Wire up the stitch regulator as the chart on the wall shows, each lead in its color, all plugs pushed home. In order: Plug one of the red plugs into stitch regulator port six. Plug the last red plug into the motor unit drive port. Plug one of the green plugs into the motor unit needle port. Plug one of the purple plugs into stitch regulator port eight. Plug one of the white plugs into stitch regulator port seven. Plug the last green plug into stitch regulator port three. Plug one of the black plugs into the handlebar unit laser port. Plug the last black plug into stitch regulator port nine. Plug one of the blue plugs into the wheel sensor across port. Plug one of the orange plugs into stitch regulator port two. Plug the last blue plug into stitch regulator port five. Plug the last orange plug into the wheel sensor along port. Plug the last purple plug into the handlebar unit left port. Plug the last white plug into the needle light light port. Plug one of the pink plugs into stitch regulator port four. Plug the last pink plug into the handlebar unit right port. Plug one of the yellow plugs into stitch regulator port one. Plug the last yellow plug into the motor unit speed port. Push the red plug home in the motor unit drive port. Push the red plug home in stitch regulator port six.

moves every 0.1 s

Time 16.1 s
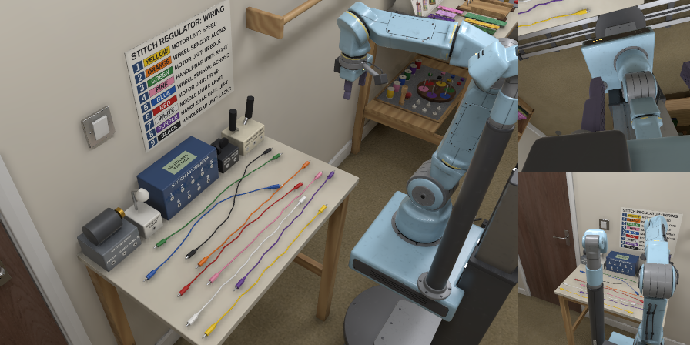C542 R559679520500600500561500580072e632636484

hold
B500503500
B500511500
B500521500
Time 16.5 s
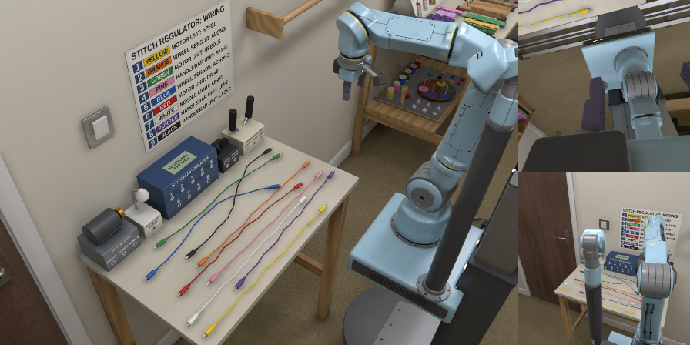C542 R557679517500600500561500580072e631636483

B500532500
B500542500
B500550501
B500556501
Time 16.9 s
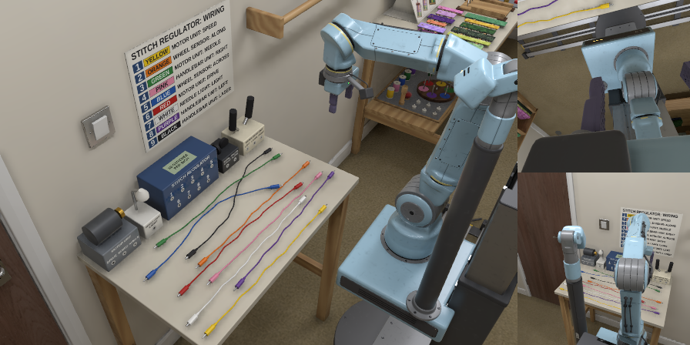C542 R545679502500600500560500580072e620636469

B500560500
B500562500
B500564500
B500564501
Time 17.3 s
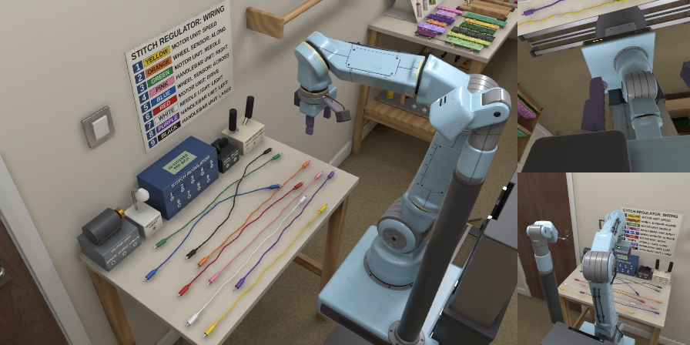C542 R528679480500600500560500580072e604636447

B500560501
B500557500
B500551500
B500543500
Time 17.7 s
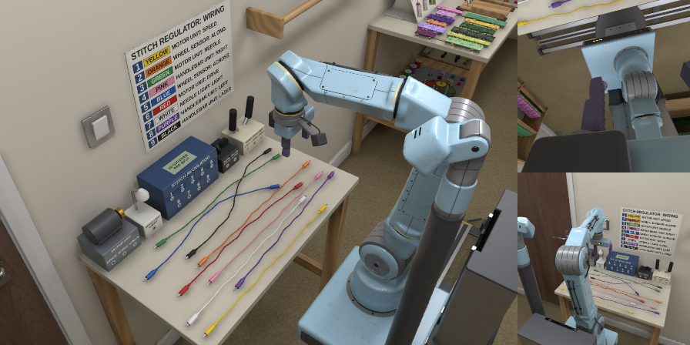C542 R514679460500600500560500580072e589636427

B500533500
B500524500
B500514500
hold
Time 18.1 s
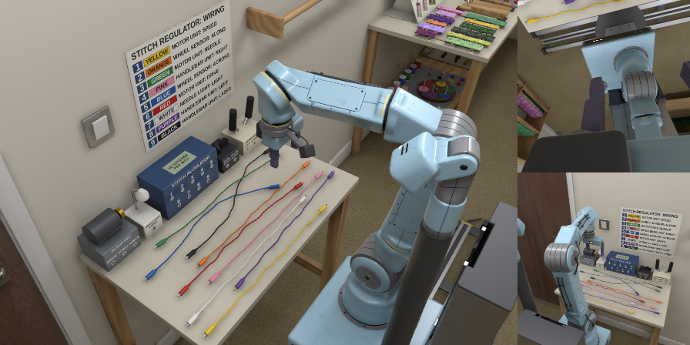C542 R508679453500600500560500580072e582636418

hold
hold
hold
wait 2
R500501500
